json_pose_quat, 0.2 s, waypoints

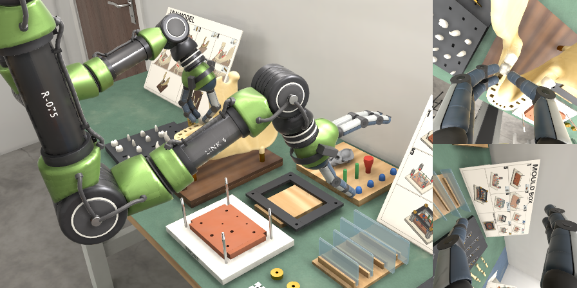R 586 -335 261, 86 -18 -48, 49 -1 87, 126, tips 0 -75 146, 12 74 147, -12 74 147. L 564 194 155, -1 10 -99, 45 -89 -9, 13, tips 0 13 144, 12 -17 146, -12 -17 146. Base. Camera -93 -938 809, 45 74 -49, 82 -57 -10
{"right": {"position": [0.586, -0.335, 0.261], "rotation": [0.409, 0.641, 0.574, 0.303], "gripper": 0.126, "thumb": [0.000, -0.075, 0.146], "index": [0.012, 0.074, 0.147], "middle": [-0.012, 0.074, 0.147]}, "left": {"position": [0.564, 0.194, 0.155], "rotation": [0.050, -0.972, -0.228, -0.009], "gripper": 0.013, "thumb": [0.000, 0.013, 0.144], "index": [0.012, -0.017, 0.146], "middle": [-0.012, -0.017, 0.146]}, "base": [0.000, 0.000, 0.000]}

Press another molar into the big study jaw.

{"left": {"position": [0.563, 0.198, 0.169], "gripper": 0.014, "thumb": [0.000, 0.017, 0.144], "index": [0.012, -0.016, 0.146]}}
